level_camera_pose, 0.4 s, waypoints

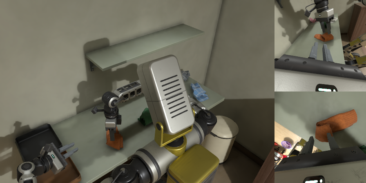R -120 839 757, 0 100 -9, 3 9 100, 45. L -277 776 625, 59 28 76, 65 40 -65, 17. Base. Camera 917, 0 60 80, 100 0 0
R470710439500600491503509600045 L431694406559528576565540435017 B500500500

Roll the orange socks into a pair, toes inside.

R470713436501599514508486599048
